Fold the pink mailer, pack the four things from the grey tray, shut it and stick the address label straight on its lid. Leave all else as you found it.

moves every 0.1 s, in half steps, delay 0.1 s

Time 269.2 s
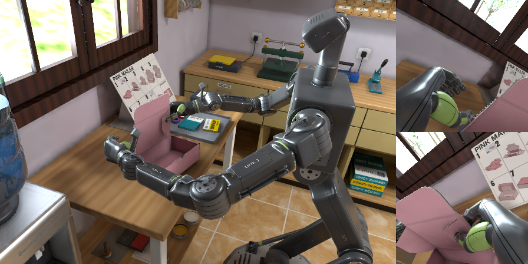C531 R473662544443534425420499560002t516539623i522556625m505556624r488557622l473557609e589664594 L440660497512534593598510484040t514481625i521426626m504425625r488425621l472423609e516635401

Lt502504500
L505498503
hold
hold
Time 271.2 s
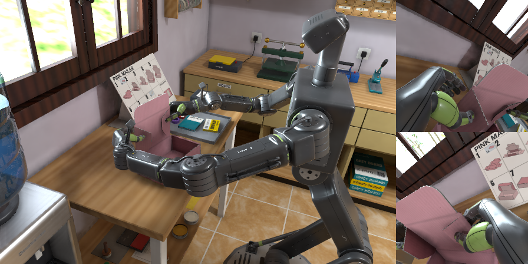C531 R473662544444534425420499560002t515539623i522556625m505556624r488556622l473557609e588664594 L448659507542534584589502455042t516482625i521426626m504425625r488425621l472423609e509628412

L507504510500504500500t499487500i500512500m500512500r500512500l500513500
L514510519500508500500t499497500i500502500m500501500r500507500l500507500
L514510525498508499500t500492498i500504499m500502499r500506500l501506500
L510504526497508497500t500492498i500505499m500502499r500505500l500505500
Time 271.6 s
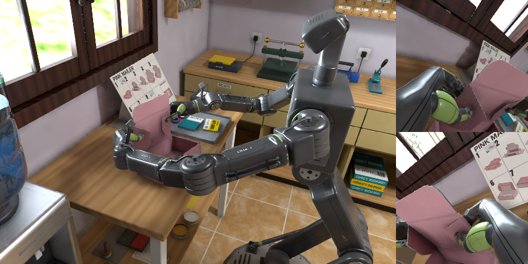C531 R473662544444534425420499560002t515539623i521556625m505556624r488556622l473555609e588664594 L449660509544534583588502452026t515474625i521434626m504433626r488434622l472433609e508628415

L509500522499508498500
L509500516
L507498510500502500500t500496499m500501500r500502500
Lt501496499i500502499m500502500r500502500l500501500
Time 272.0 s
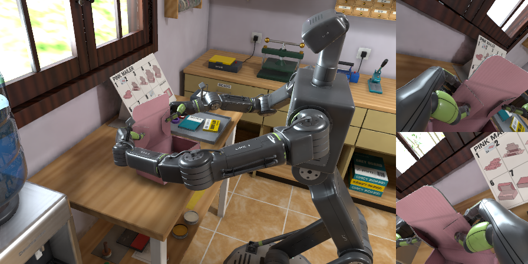C531 R473662544444534425420499560002t515539623i521556625m505556624r488556622l473555609e588664594 L450661513549534580585500448016t515468623i521438625m504435625r488438622l472438609e507629419

Lt501495499i500503499
Lt501494499i500503499m500502500
Lt501495499r500502499l500501500
L502498499t501493498i500504499m500502499r500503499
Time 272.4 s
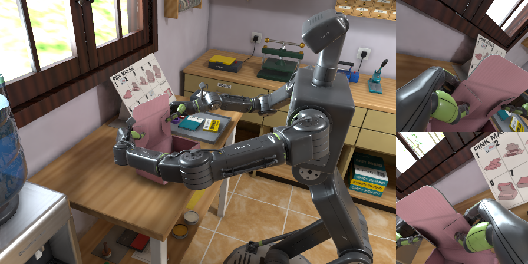C531 R473662544444534425420499560002t515539623i521556625m505556624r488556622l473555609e588664594 L451661514549534580585500448012t515465623i521440624m504437625r487439622l472438609e507629420

Lt501492498i500505499m500502500l500502500
Lt501491497i500506498m500502499
Lt501491497i500506498m500502499
Lt501491497i500507498m500503499r501503499l501502500
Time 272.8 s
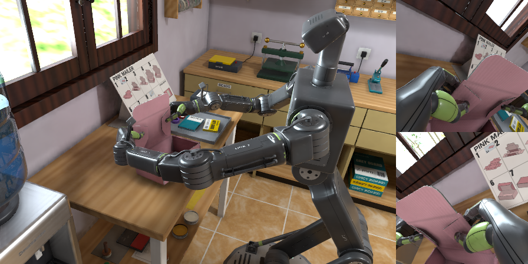C531 R473662544444534425420499560002t515539623i521556625m505556624r488556622l473555609e588664594 L451661514549534580585500448007t515462622i521441624m504439624r487441621l472440609e507629420

Lt501491497i499507498
Lt501490497i499508498
Lt501488496i499509497m500502500r500503499l500501500
Lt501487495i500510497m500503499
Lt501486494i500511496m500504499
Lt502484494m500504499l500502500
Lt502483493i499512495
Lt502482492i499513495m500505498r500503499
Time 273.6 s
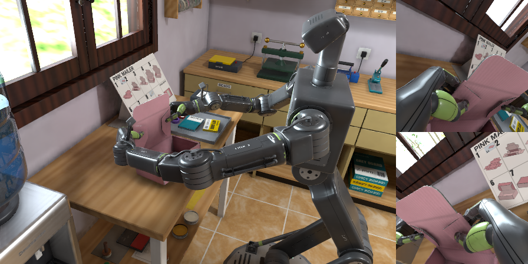C531 R473662544444534425420500560002t515539623i521556625m505556624r488556622l473555609e588664594 L451661514549534580585500448003t515460622i521443625m504442624r488442621l472442609e507629420

Lt502481492i499514495m500506498l501503499
Lt502480491
L504500499t502478490i499515494r501504499
Lt502476489i499516493m501507497
hold
L504500499t503474488i499517493
R499502496501496502500 L505498496501496502500
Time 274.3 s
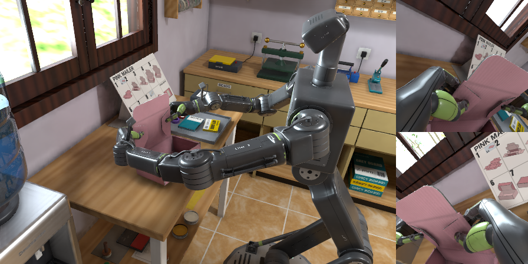C531 R473662544444534425420500560002t515539623i521556625m505556624r488556622l473555609e588664594 L451661514549534580585500448002t515460623i521443625m505443624r488443621l472442609e507629420

R496502495503492503500 L508498493501492504500
R494500495503490503500l501500500 L510496491502488506500i500518492m500508496r500504499
R494500495504488505500 L511496488502488508500
R492500494504488507500t501526488i499484493l499500500 L511494488504488507500t502477489i501518493
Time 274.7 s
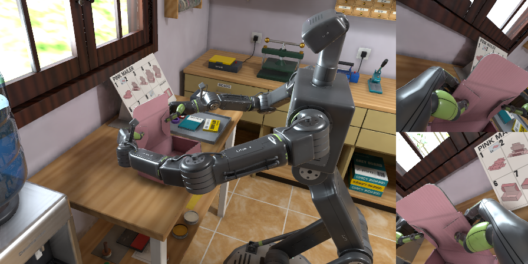C531 R472662544447534423417497556002t516540623i521557625m505556624r488555621l473555609e588662596 L452661513544535583588503452002t515459623i519443625m505443624r488443621l472443609e508629415

R493498496504488507500 L511494488504488507500t501480491i501516494m500506497
R493498496504488507500 L512494490504488507500t501479490
R493498496504486507500 L512494492504488507500t501476489i498518492m500507497
R493500498504486507500 L515498494504488507500t502474487i499519491m500508496
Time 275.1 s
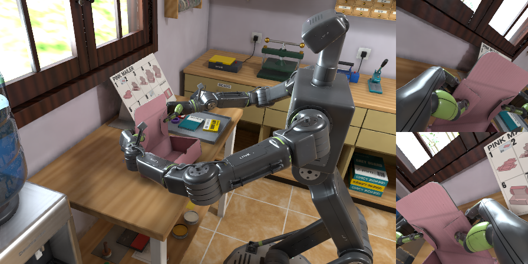C531 R471662543452533419413491548002t516540623i520557625m505556624r488554621l473555609e585656600 L453660510534534587591509460002t516459623i521442626m504443624r488444621l473444609e512631407

R493500496502488508500 L515498494504488507500
R494502495504488507500t500522490m500493496r500499499 L513500494504488507500i501520491
R494502495504488507500t500525488i500482492m500492496r500498499 L513500494504488507500
R493502498504488507500r500499500 L513502496504488507500
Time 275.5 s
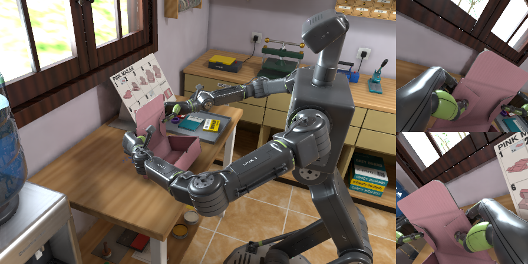C531 R469662543459533415409485538002t516540623i520558625m505556624r488553621l472555609e580644605 L455661508524534591594515469001t514459622i516442625m503444624r488445621l473444609e515635402

R494500500504490507500 L512502497504488507500
R496500501504492505500i499481492 L510500497502490506500t502475488i504521491r500501500
R498500499503494503500 L508502498501494504500
L504500499t502477489i504520491
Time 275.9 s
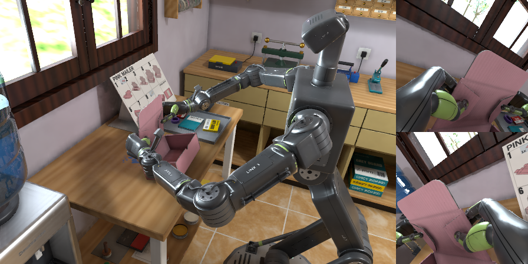C531 R468663543463533413407480531001t517540623i522558625m505556624r488553621l472555609e573630607 L456661507515533593595520478001t514459622i516442625m503444624r488445621l473444609e519640399

R501498498500498500500 Lt501483493i504517493m501506497
Lr500501500
Lt499482492i500516494
Lt499479490i500517493
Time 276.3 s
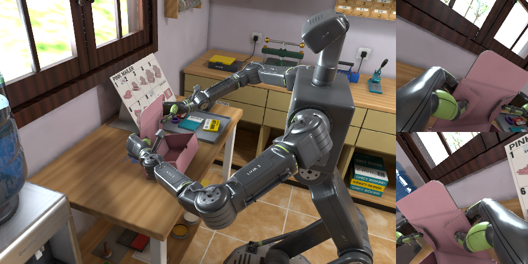C531 R468663543465533412407480530001t517540623i523558625m505556624r488553621l472555609e572628607 L456662507514532594596521479002t515460623i520442625m504444624r488445621l473444609e520641399

L502496501t500474487i499519491m501508496r500502500
R502494499 L502492501
R502490499 L502490501t500475488i500520491
R501486498 L502490499t500481492i504518493m501506497
R501488498 L502492499t500484494i504516494l500499500
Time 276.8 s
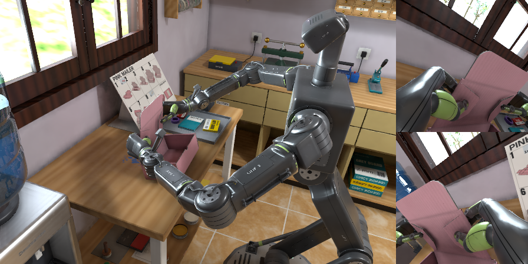C531 R467662543465533413407480530001t517540623i523558625m505556624r488554621l472555609e572628607 L457661507514532594595521479002t514459623i516443625m504444624r487445622l473444609e520640398

Rt498523490i497483493 Lt500484493i503515494m500505497
Rt498517493i498487495m500494497 Lt500479491m500506497r500503499
Rt499521491i498486494m500493497 Lt501476489i499515494m500507497r500504499
Rt500525489i499484493r500497499 Lt500479491i499513495m500506497
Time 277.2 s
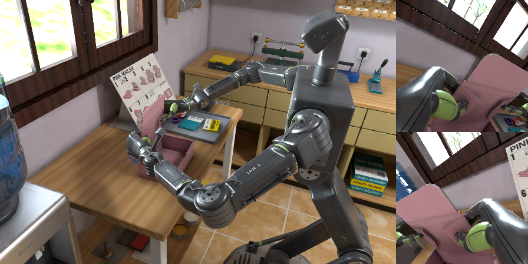C531 R467661543465533413407479529002t515539623i521557625m505556624r488555621l472555609e572627607 L456660507514532594595521479002t514461623i521444625m504444624r487445622l473443609e519640398

Rt501526487i499483492m500492496 L502500501t501475488i499516493m500507496r501505498
R501502498t500520492i500486494m500493497 L502502499r501504498
R501504498t499518493i500487495m500494497 L502502499t500481492i500513495m500506497r501503499
Rt499516493i499488495 Lt500482493
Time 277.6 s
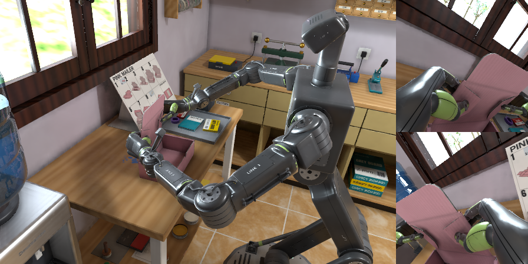C531 R467661543465533413407479529002t515539623i521557625m504556624r487555622l472555609e572627607 L456660507514532594595521479002t514460623i521444625m504444624r487445623l473443609e519640398

Rt500520491i499487494 Lt500479491r500504499
Rt500524489i499485493m500493496 L502500501t500476489i498515494m501507497r500505498
Rt501527488i499484493m500492496 Lt501473487i498516493m501507496
Rt500515494i499491496m500496498r500498499 Lr501504498
